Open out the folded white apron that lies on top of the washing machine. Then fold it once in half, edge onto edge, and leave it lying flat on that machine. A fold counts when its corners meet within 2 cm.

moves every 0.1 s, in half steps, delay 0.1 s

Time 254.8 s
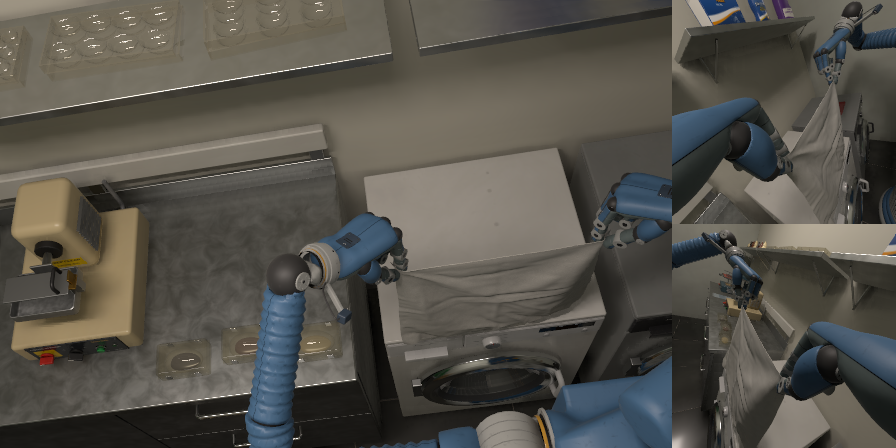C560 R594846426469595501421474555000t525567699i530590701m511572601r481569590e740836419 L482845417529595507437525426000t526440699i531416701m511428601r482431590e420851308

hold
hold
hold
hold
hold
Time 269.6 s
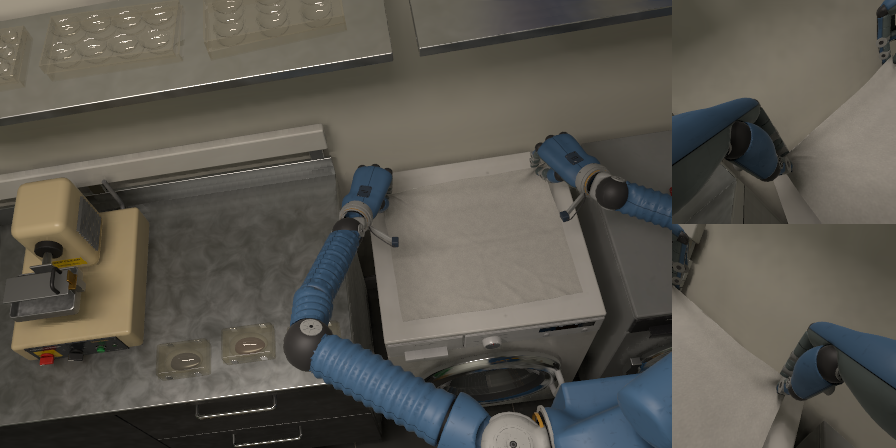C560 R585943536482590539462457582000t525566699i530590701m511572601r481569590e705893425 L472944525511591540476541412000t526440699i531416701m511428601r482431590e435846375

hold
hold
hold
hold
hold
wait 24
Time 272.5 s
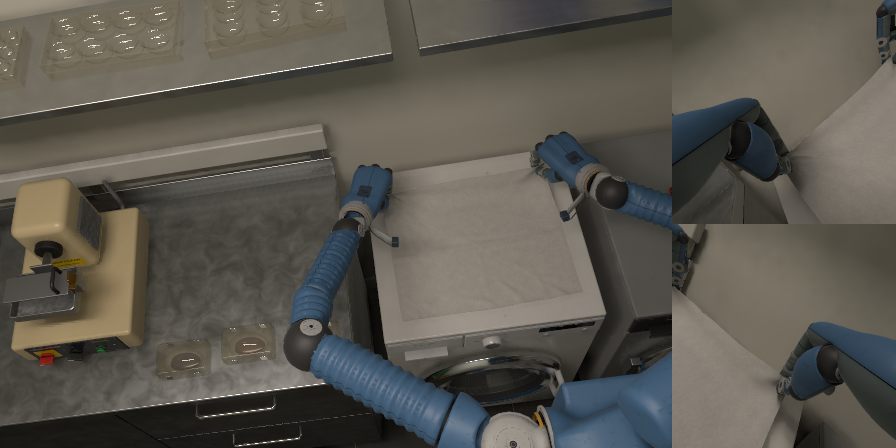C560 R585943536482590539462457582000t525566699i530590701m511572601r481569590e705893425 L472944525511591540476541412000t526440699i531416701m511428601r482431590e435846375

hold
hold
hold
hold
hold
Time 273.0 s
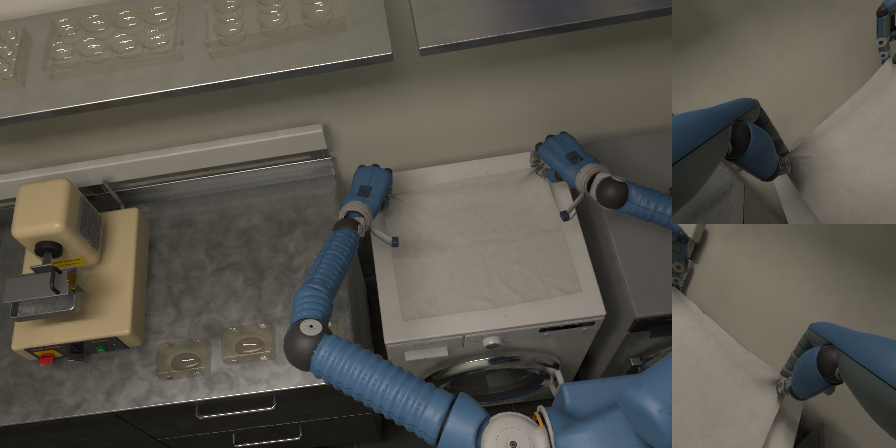C560 R585943536482590539462457582000t525566699i530590701m511572601r481569590e705893425 L472944525511591540476541412000t526440699i531416701m511428601r482431590e435846375

hold
hold
hold
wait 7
L507492496
hold
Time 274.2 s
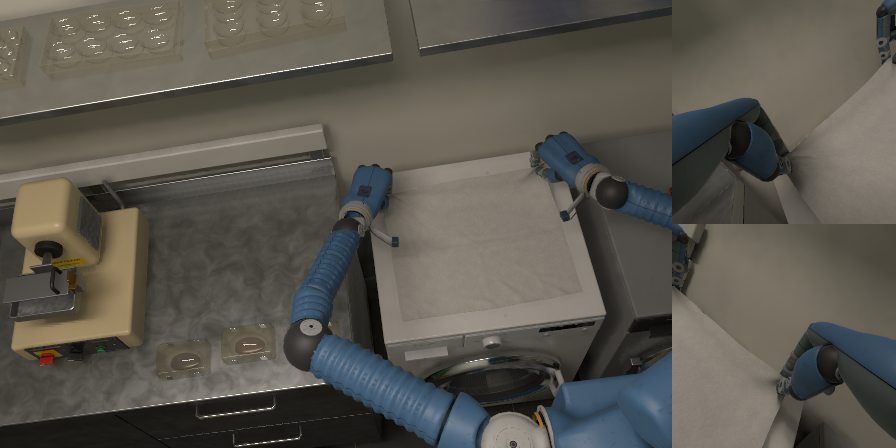C560 R585943536482590539462457582000t525566699i530590701m511572601r481569590e705893425 L472944525511591540476541412000t526440699i531416701m511428601r482431590e435846375

hold
hold
hold
hold
hold
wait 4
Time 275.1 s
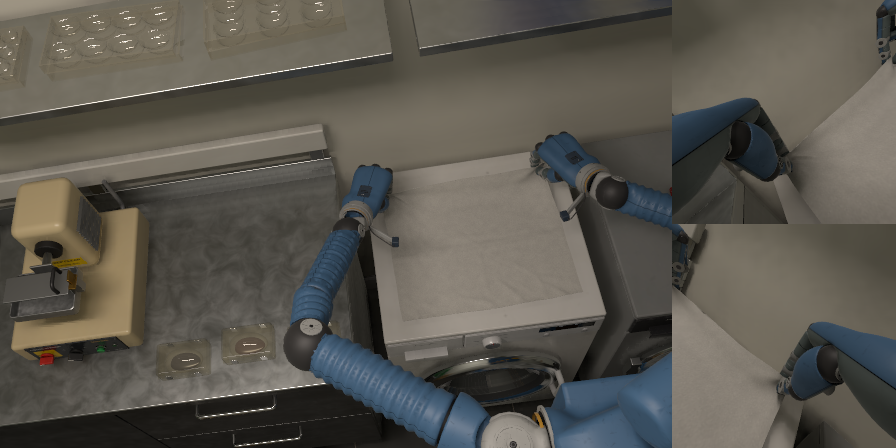C560 R585943536482590539462457582000t525566699i530590701m511572601r481569590e705893425 L472943525511591540476541412000t526440699i531416701m511428601r482431590e435846375

hold
hold
hold
hold
hold
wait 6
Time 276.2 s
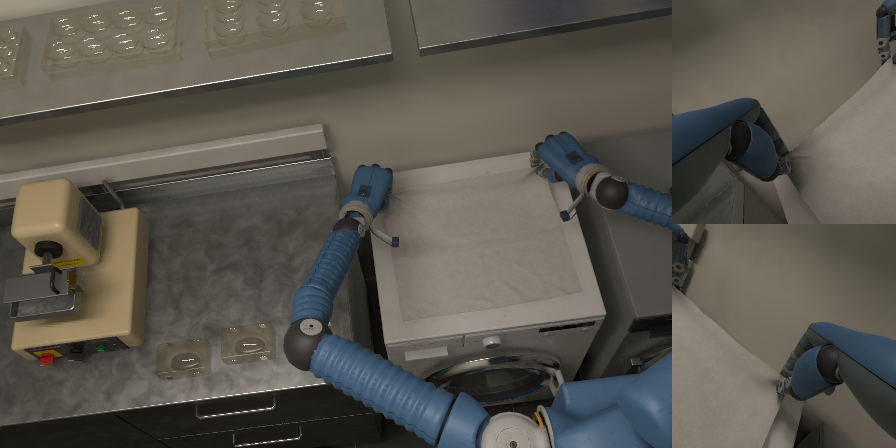C560 R585943536482590539462457582000t525566699i530590701m511572601r481569590e705893425 L472943525511591540476541412000t526440699i531416701m511428601r482431590e435846375

hold
hold
hold
hold
hold
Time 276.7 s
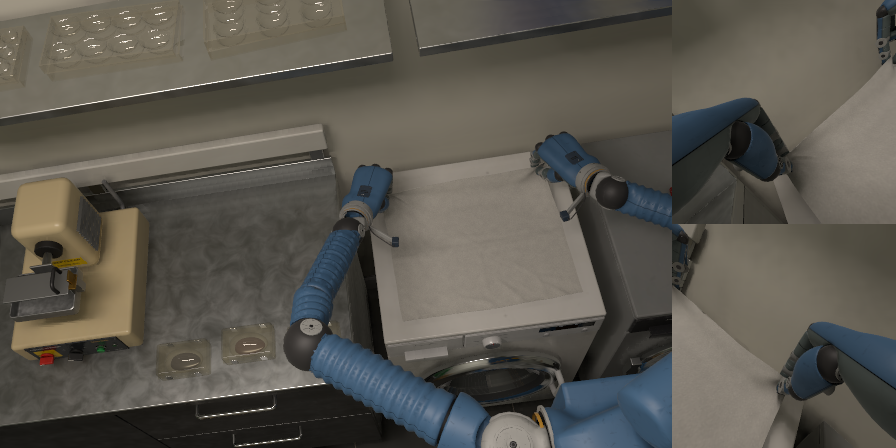C560 R585943536482590539462457582000t525566699i530590701m511572601r481569590e705893425 L472943525511591540476541412000t526440699i531416701m511428601r482431590e435846375

hold
L507494496
hold
hold
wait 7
R503486488 L508480488
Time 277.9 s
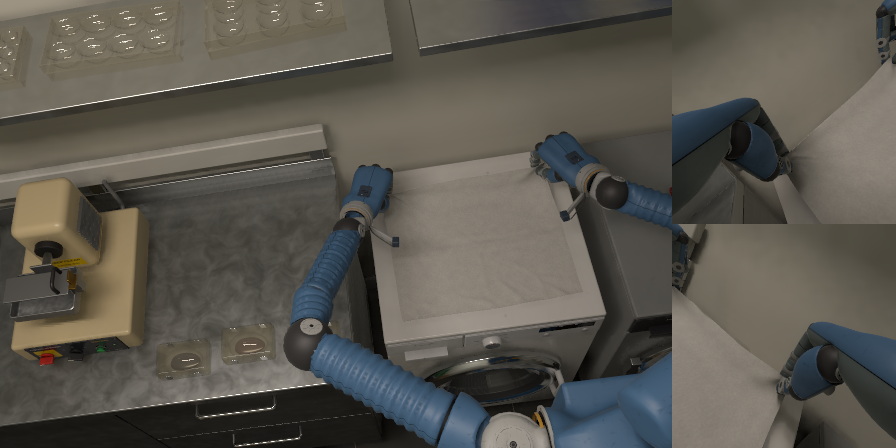C560 R585943536482590539462457582000t525566699i530590701m511572601r481569590e705893425 L472944525511591540476541412000t526440699i531416701m511428601r482431590e435846375

R507472477 L510466478502500501500
R509454461502502501500e513494499 L514448466
R512444451e517492499 L515436456502500501500
R510440443e519490499 L516430451502500501500
R511440441500500500500e521486500 L515430446
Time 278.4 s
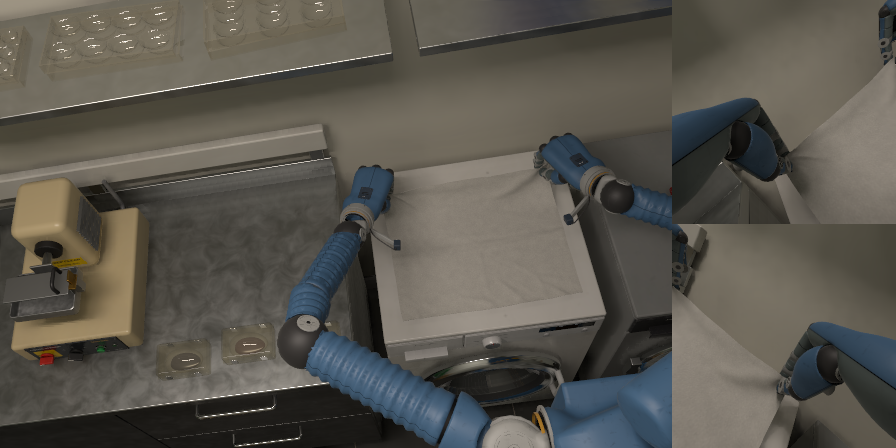C560 R586936530482590540463456582000t525566699i530590701m511572601r481569590e709892424 L474936520511590542476544413000t526440699i531416701m511428601r482431590e434836373

R511444434502500501500e522490496 L516438438502502501500
R510448428502500501500e523496492 L514444429502502499500
R510454422504500501500e524500490 L514450421502502499500
R509458419504500501500e524502488 L516454415503502497500
R509464417506500502500e523506486 L517460413502502499500
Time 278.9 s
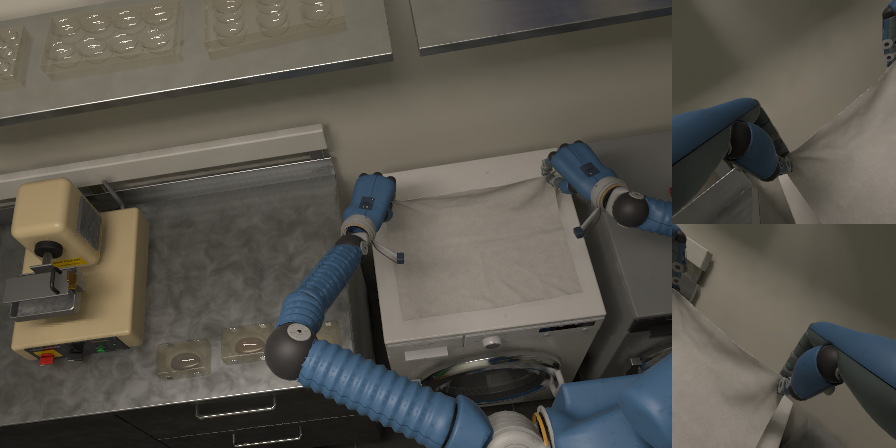C560 R588924515481588543464453580000t525566699i530590701m511572601r481569590e717891422 L475924506511588546477548415000t526440699i531416701m511428601r482431590e432821363

R511470418506500502500e521510483 L515468411504502499500
R510480413506498502500e522516481 L513480410505502497500
R511494412506498502500e521524477 L512492406505502497500
R509506411506498502500e520530473 L513504404505502497500
R511512412506500502500e517534470 L512508406507502498500
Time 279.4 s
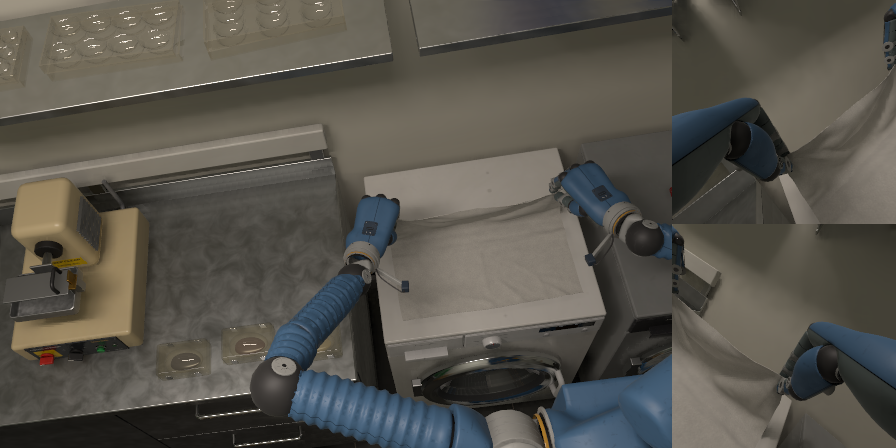C560 R590919497478585548465447577000t525566699i530590701m511572601r481569590e723895416 L478919488513585551478553418000t526440699i531416701m511428601r482431590e426818345

R509516417505500504500 L511514410505502497500
R510520422506500502500 L511518418505502497500
R510528428506500502500e511534470 L510524422505504497500e485546437
R509534432506500502500e507538467 L511532426505502497500e492530456
R507544431504500501500e507542462 L510540430504502499500e498508479
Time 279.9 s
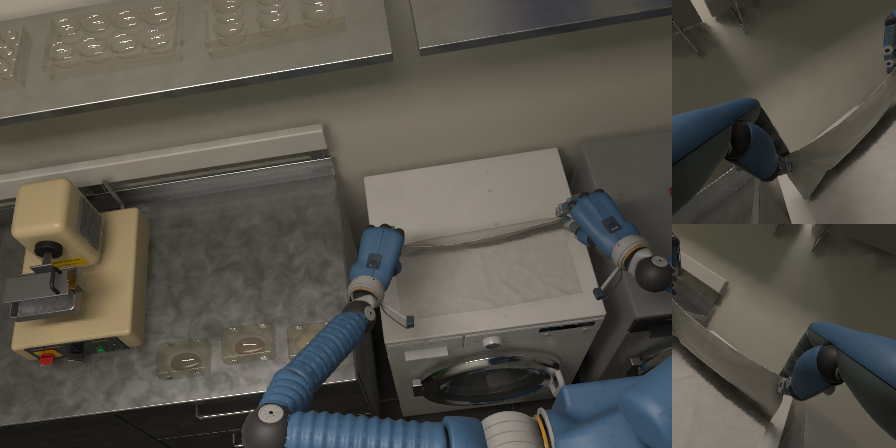C560 R592923481476581553466442574000t525566699i530590701m511572601r481569590e728902409 L480923470514581557479558422000t526440699i531416701m511428601r482431590e421828326

R509548434504500501500e507542460 L511546432502502499500e502492501
R508550436504500501500e507540460 L507548433502502499500e505478520
R509548440504500501500e508538459 L507548433502502499500e507474533
R507544446504500501500 L506544441502502499500e507476540
R505534454504500501500 L507536452e504492528
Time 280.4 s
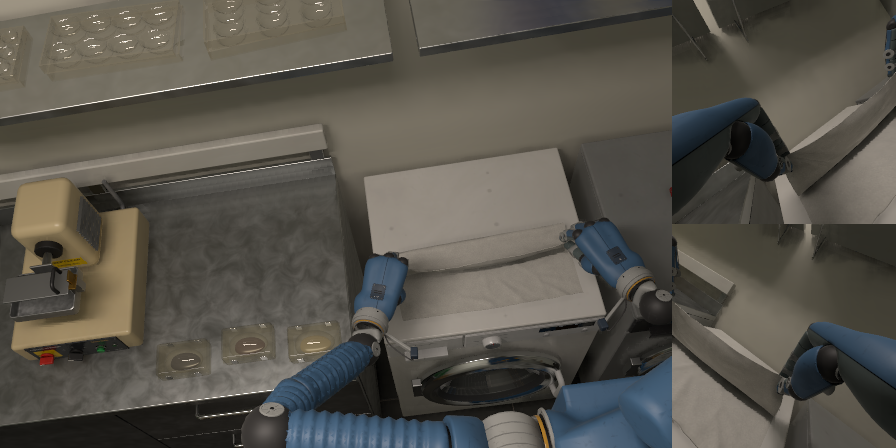C560 R593933467475579556467438572000t525566699i530590701m511572601r481569590e731911399 L481932456516578561479563425000t526440699i531416701m511428601r482431590e421825326

R503524468 L506524466e503502518
L506512481498500499500e499506504
hold
L503498497
hold
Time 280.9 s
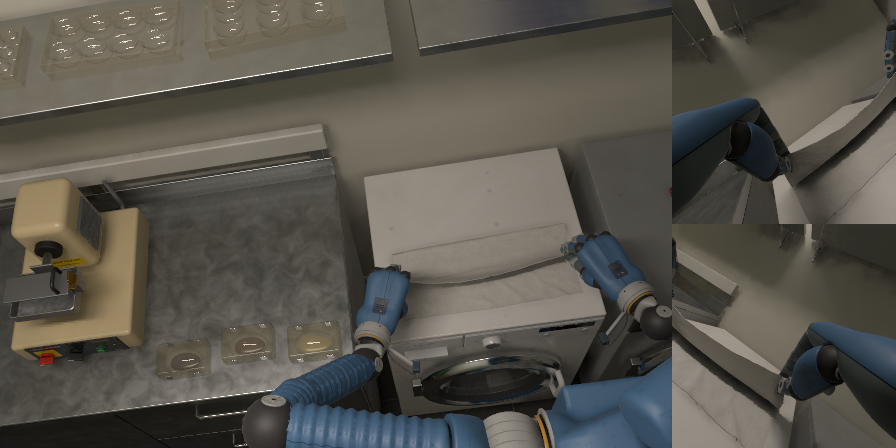C560 R594938463475578558468437571000t525566699i530590701m511572601r481569590e732915394 L482937451516577561480563425000t526440699i531416701m511428601r482431590e422824329

hold
hold
hold
R501498496 L504496499
hold
hold
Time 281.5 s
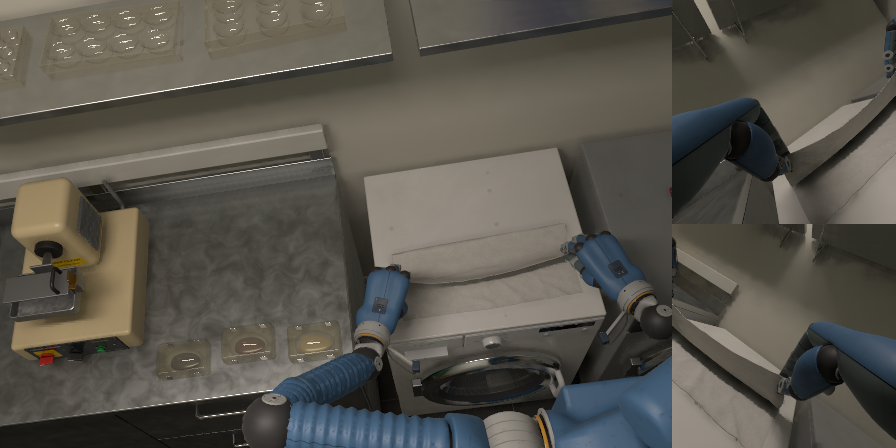C560 R594938463475578557468437571000t525566699i530590701m511572601r481569590e732915395 L482937451516578561480563425000t526440699i531416701m511428601r482431590e422823329

hold
R503496497
hold
hold
hold
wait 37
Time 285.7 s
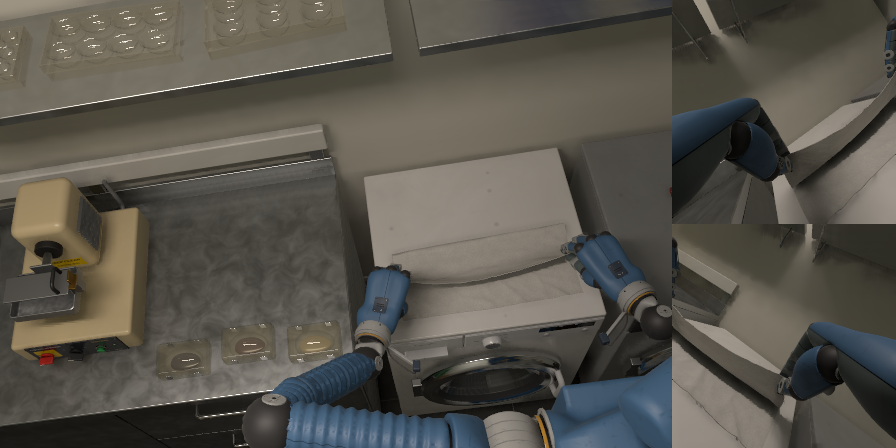C560 R594938462475578557468437571000t525566699i530590701m511572601r481569590e732915394 L482937451516578561480563425000t526440699i531416701m511428601r482431590e422823329

hold
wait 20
R503504490 L501502490
R502512480501500502500 L501510482
R503522468 L501520469502500501500
R504530457 L500526463
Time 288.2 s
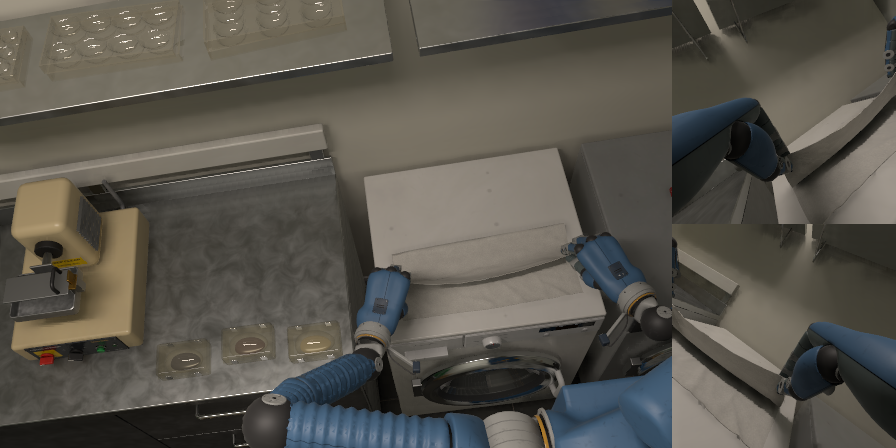C560 R594939461474578557468437571000t525566699i530590701m511572601r481569590e733917393 L482938450516578561480563425000t526440699i531416701m511428601r482431590e422824329

R504532455502500501500 L501532461
R504534455e500524471 L500534463502500501500
R503532461502500501500 L501530469
R503530468 L501528469
R504526472 L501524473
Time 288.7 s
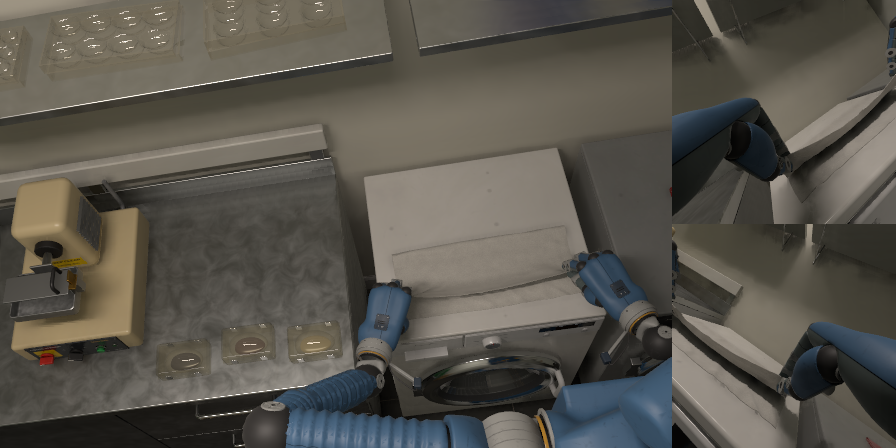C560 R594945452474577558468436570000t525566699i530590701m511572601r481569590e734920387 L482945443516577562480564426000t526440699i531416701m511428601r482431590e421829327

R503524474 L502522478
R504520478 L501518482
R502514484 L502514486
R503508490 L501506490
hold
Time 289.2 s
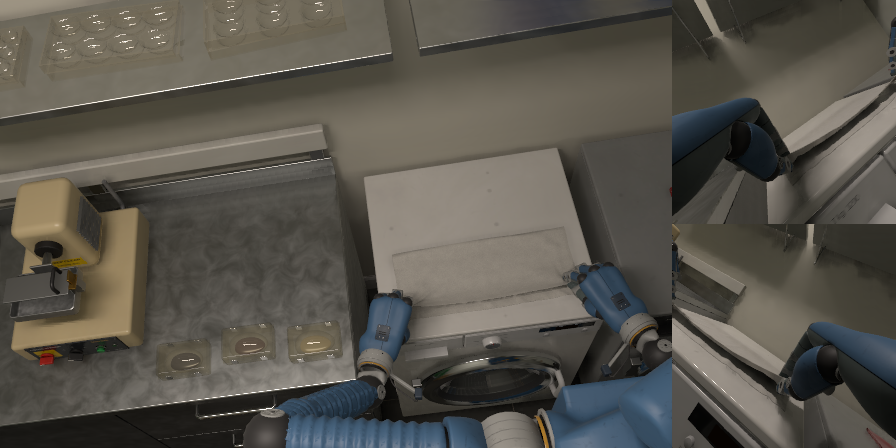C560 R594951447474576559469435570000t525566699i530590701m511572601r481569590e734923384 L482950438516577562480564426000t526440699i531416701m511428601r482431590e420834325

hold
hold
hold
hold
hold
hold
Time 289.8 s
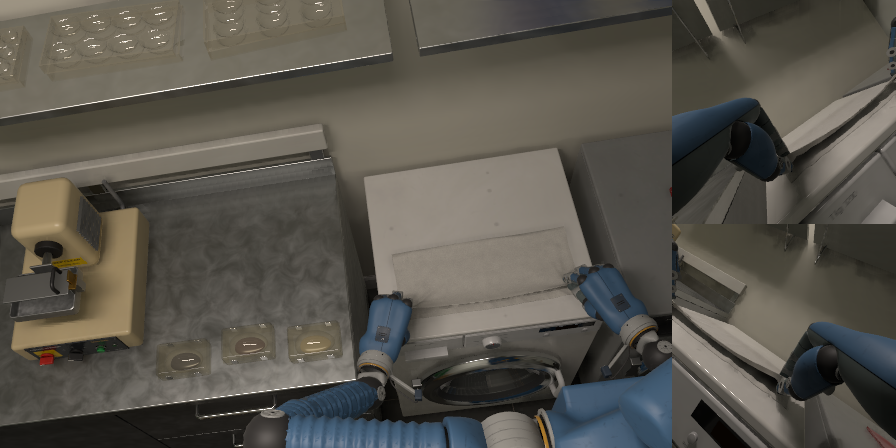C560 R594951447474577558468436570000t525566699i530590701m511572601r481569590e734923384 L482951438516577562480564426000t526440699i531416701m511428601r482431590e420834325

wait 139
Rt502511497r500500501 Lr500500501
R502494499t502504498i501495498m500500503r500498504 L502494501t501495498i500502499m500501504r500502504
R502494501t501491499i499507500m500498512r500498508 L502492501t500505499i498487501m500503511r500502508
R501492502t501484499i498511499m500499511r500497514 L501492502t500510499i499490499m500499513r500504514
R501494502t501483500i498512500r500497511 L502492501t500511500i498482499m500500510r500504511
R501494502t500490500i499507499m500500504r500499508 L502492501i499489499m500500508r500501508
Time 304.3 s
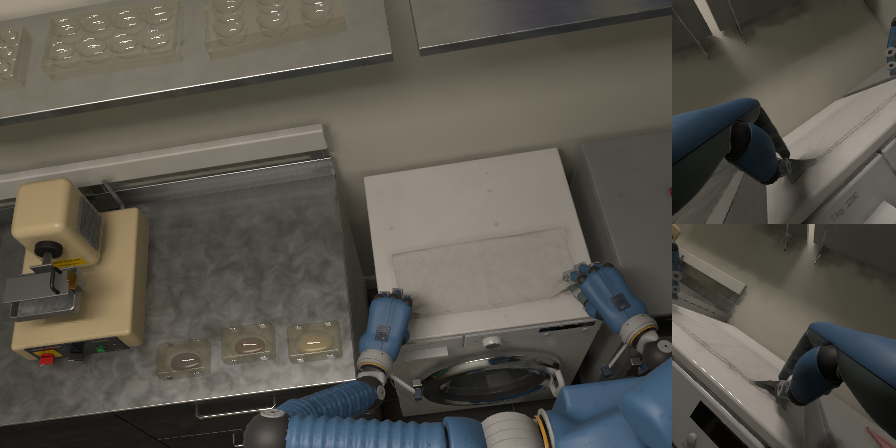C560 R594951448474577559468436570003t526555698i529597700m511571612r482565602e734922384 L482950439516577562480564426002t526447698i530408700m511429614r482435602e420833325

R502494501i500502500m499500504r500500503 L502492501t500503500i499493500
R502492501 L502492501
R502492501m500500503e496502501 L501492502
R501494502m500500503
R502496501 L502492501
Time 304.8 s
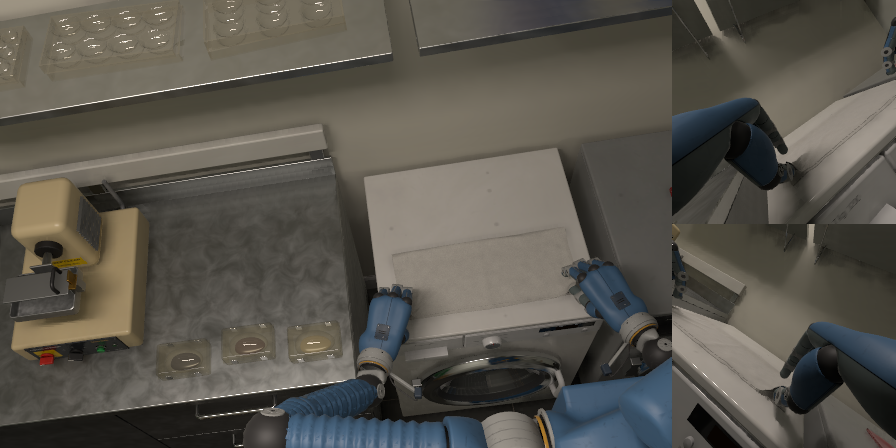C560 R594950448474577559468436570012t526549698i529601700m511571617r482565606e734922385 L482949439516577562480564426011t526451698i529399700m511430620r482435607e420833326

Rm500500502
hold
hold
R507496496 L497496495
R514496494 L492496491
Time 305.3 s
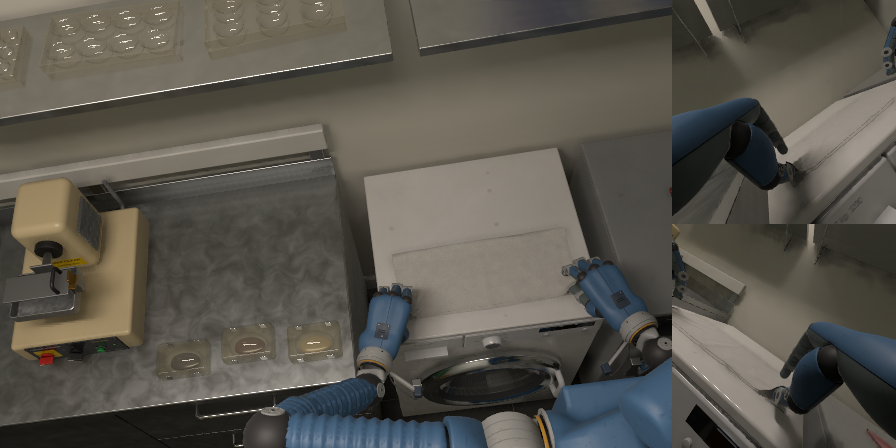C560 R594950448474577559468436570012t526548698i529601700m511570620r482565606e734922384 L482949440516577562480564426011t526451698i529399700m511430620r482435607e420832326

R521496492 L485496487
R526498489 L484494485
R529496485 L480494482
R532496484e525490484 L478494481
R534496485e526488482 L476496481500500500500
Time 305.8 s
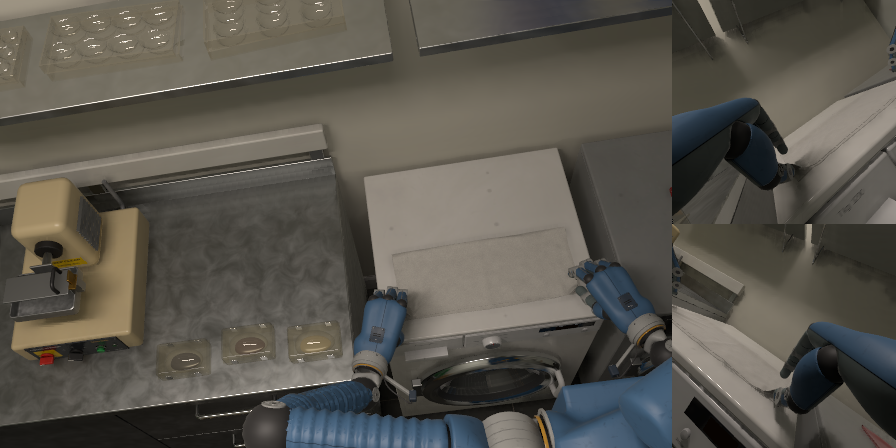C560 R599949447473577559468436570012t526548698i529601700m511570620r482565606e738920383 L478948437516577562480564426011t526451698i529399700m511430620r482435607e421828328

R533496487e525488484 L478496483
R532492490e526484491 L478492483
R529486492496500499500e524480496 L477486487498500501500
R531474501493500496500 L472472490496500501500
R529458508489500495500 L470458497493500502500
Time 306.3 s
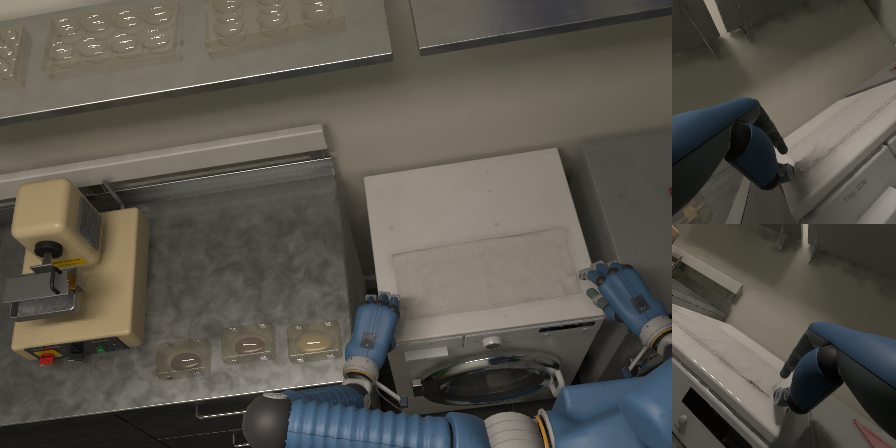C560 R605948444474577558468436570012t526548698i529601700m511570620r482565606e745917379 L472947433517577562480564426011t526451698i529399700m511430620r482435607e422823330

R528440518484500491500 L466442503489500503500e533404530
R524430524480500490500 L464430510486500504500
R524420532480500490500e500440565 L460418516486500506500
R522416538482500491500e498436566 L455412520486500506500
R522410546483502493500e498432564 L449406527484500506500
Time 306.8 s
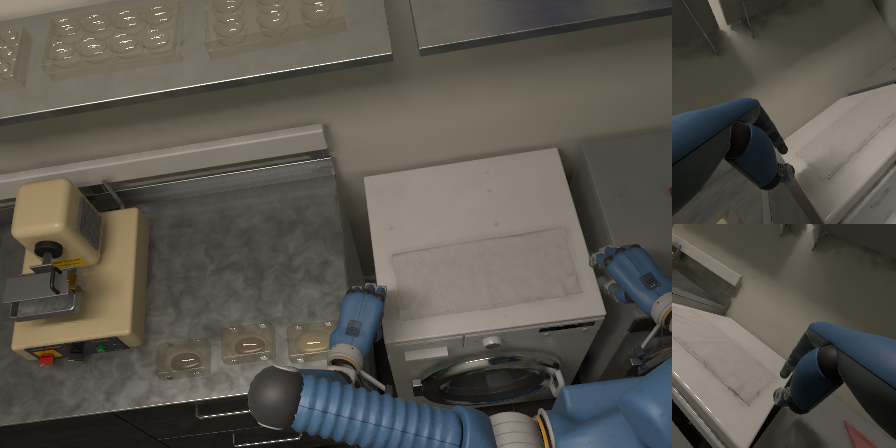C560 R611934450479586546464449578012t526548698i529601700m511570620r482565606e748904390 L463933435515583554478556420011t526451698i529399700m511430620r482435607e432796338

R521406552485502494500e496426565 L443400533484500506500
R519404557487500494500e495422561 L439396539482500505500
R518404559487500494500e496422557 L438396541484500506500
R518406559489500495500e493424552 L438396541484498506500
R517408557489500495500e491430547 L441400539486498506500
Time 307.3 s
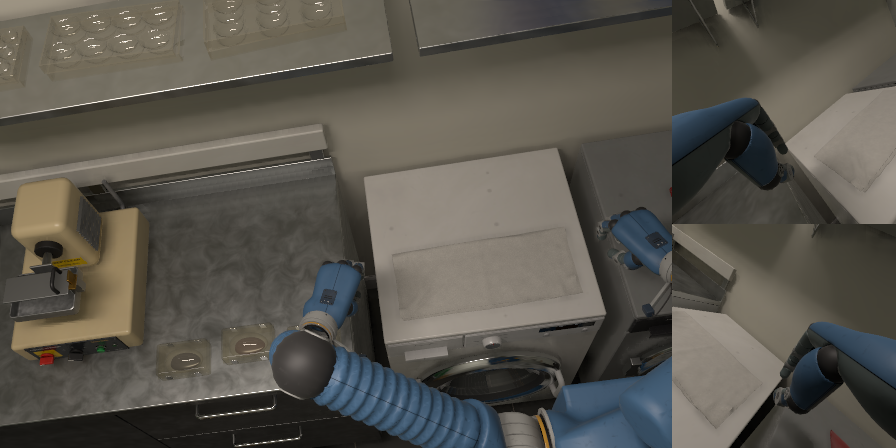C560 R615917461484591537462460583012t526548698i529601700m511570620r482565606e748890401 L451915442513589544476546414011t526451698i529399700m511430620r482435607e446776342

R516420546491500495500 L449414531488498507500e581440552
R513436535 L462434524490500505500e575456565
R511462520498502499500 L480460513e552476557
R506482508 L492480506
hold
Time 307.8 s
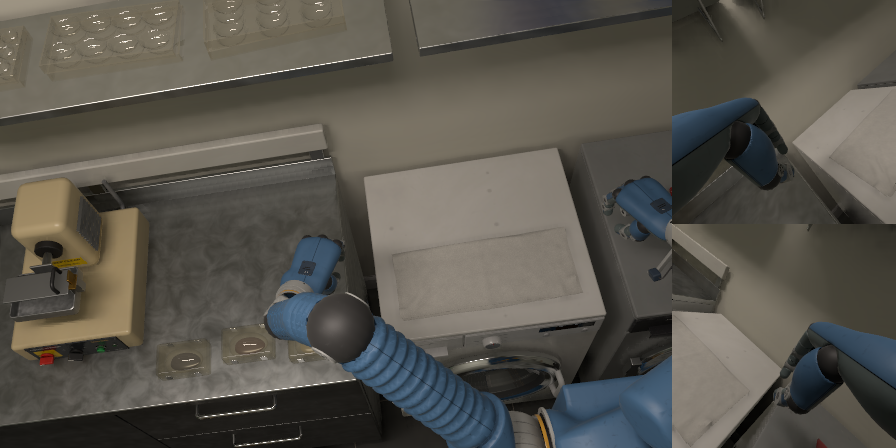C560 R618904469486594531461466586012t526548698i529601700m511570620r482565606e747878408 L441900448510593535475537411011t526451698i529399700m511430620r482435607e463763351

R501496498502500501500
hold
hold
hold
hold
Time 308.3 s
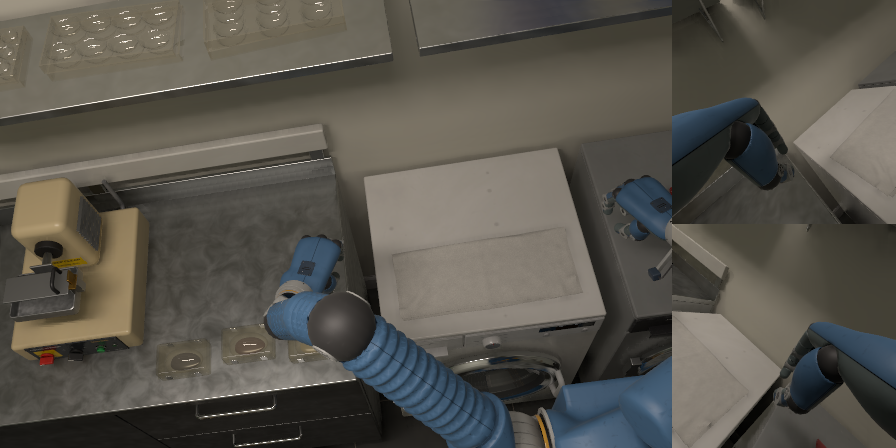C560 R617904469486594531461466586012t526548698i529601700m511570620r482565606e747878408 L441900448510593536475537411011t526451698i529399700m511430620r482435607e464763352

hold
R502498499
hold
hold
hold
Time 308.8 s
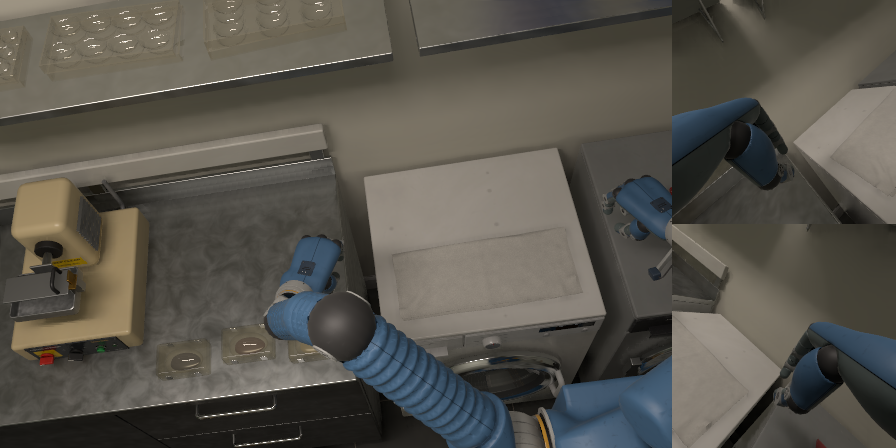C560 R617904469486594531461466586012t526548698i529601700m511570620r482565606e747878408 L441900448510593536475538411011t526451698i529399700m511430620r482435607e464763352

R503498497
hold
hold
hold
hold
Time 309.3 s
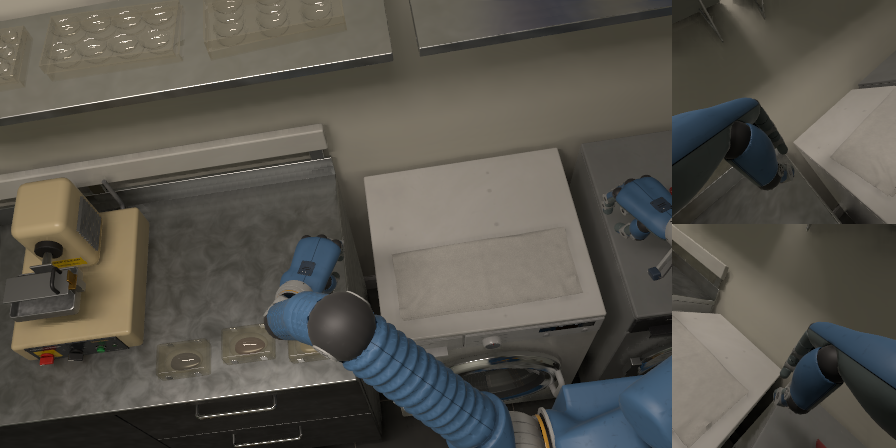C560 R618904469486594531461466586012t526548698i529601700m511570620r482565606e747878408 L441900448510593536475538411011t526451698i529399700m511430620r482435607e464763352

done
